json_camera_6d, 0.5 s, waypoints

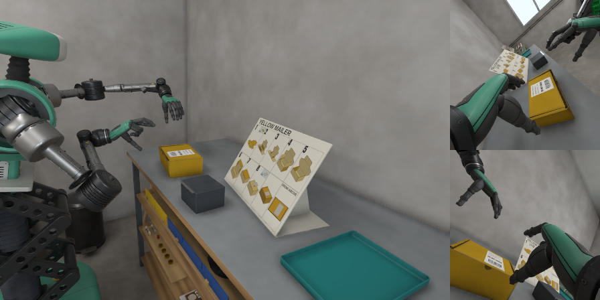R -333 -57 1078, 80 39 46, 48 -87 -9, 96, tips 15 -12 123, 23 101 126, 6 106 126, -10 40 66, -21 39 59. L -267 -150 1267, 13 99 3, -53 4 85, 96, tips 15 12 123, 21 -106 124, 4 -106 125, -13 -107 122, -28 -104 102. Base. Camera 1224, 4 -96 -29
{"right": {"position": [-0.333, -0.057, 1.078], "rotation": [-0.364, -0.289, 0.885, 0.479, -0.873, -0.088], "gripper": 0.096, "thumb": [0.015, -0.012, 0.123], "index": [0.023, 0.101, 0.126], "middle": [0.006, 0.106, 0.126], "ring": [-0.010, 0.040, 0.066], "little": [-0.021, 0.039, 0.059]}, "left": {"position": [-0.267, -0.150, 1.267], "rotation": [-0.837, 0.127, -0.533, -0.532, 0.044, 0.846], "gripper": 0.096, "thumb": [0.015, 0.012, 0.123], "index": [0.021, -0.106, 0.124], "middle": [0.004, -0.106, 0.125], "ring": [-0.013, -0.107, 0.122], "little": [-0.028, -0.104, 0.102]}, "base": [0.000, 0.000, 0.000]}

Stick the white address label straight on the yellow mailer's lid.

{"done": true}
